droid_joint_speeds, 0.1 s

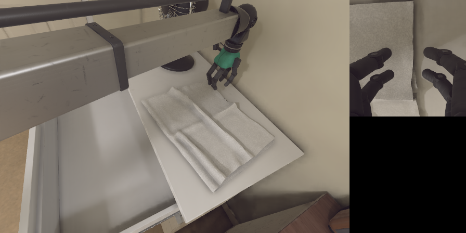R joints 72 310 313 0 -88 14, 402 -1054 219, 1 -3 -100, 7 -100 3, 44, tips 19 -30 147, 18 30 147, -18 30 147, -18 -30 146. Torso joints 826. Camera 13 -608 602, 55 -37 -75, -43 -89 12

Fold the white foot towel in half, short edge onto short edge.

[0.00, 0.005, 0.005, -0.01, -0.06, 0.00, 0.65, 0.000, 0.000, 0.000, 0.000, 0.000, 0.000, 0.000, 0.000, 0.000, 0.000, 0.000, 0.000, 0.000]
